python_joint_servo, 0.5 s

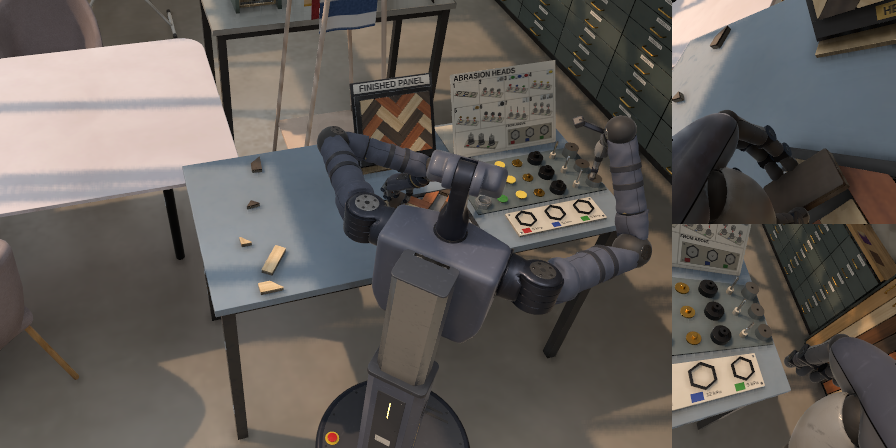R joints 80 36 -31 97 53 -116 33, 572 -255 360, 0 0 -100, 100 0 0, 96, tips 15 -12 123, 21 106 124, 4 106 125, -13 107 122, -28 104 102. L joints 87 46 -103 115 67 -112 156, 458 273 58, 1 0 -100, -6 -100 0, 30, tips 15 -24 124, 24 -69 126, 6 -70 125, -10 -42 56, -22 -41 52. Torso joints 688. Base. Camera -1034 -210 1530, 63 29 -72, 47 -88 5
right.servo_j([1.396, 0.623, -0.542, 1.691, 0.919, -2.019, 0.569])
right.gripper.move(0.096)
right.move_thumb(0.015, -0.012, 0.123)
right.move_index(0.021, 0.106, 0.124)
right.move_middle(0.004, 0.106, 0.125)
right.move_ring(-0.013, 0.107, 0.122)
right.move_little(-0.028, 0.104, 0.102)
left.servo_j([1.522, 0.796, -1.793, 2.003, 1.165, -1.948, 2.715])
left.gripper.move(0.030)
left.move_thumb(0.015, -0.024, 0.124)
left.move_index(0.024, -0.069, 0.126)
left.move_middle(0.006, -0.070, 0.125)
left.move_ring(-0.010, -0.042, 0.056)
left.move_little(-0.022, -0.041, 0.052)
torso.move(0.688)
base.move(0.000, 0.000, 0.000)

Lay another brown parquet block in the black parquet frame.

right.servo_j([1.377, 0.629, -0.541, 1.704, 0.917, -2.009, 0.573])
left.servo_j([1.492, 0.769, -1.807, 1.979, 1.189, -1.940, 2.796])
left.gripper.move(0.016)
left.move_thumb(0.017, -0.041, 0.120)
left.move_index(0.023, -0.060, 0.124)
left.move_middle(0.006, -0.061, 0.122)
left.move_little(-0.021, -0.040, 0.052)
torso.move(0.695)
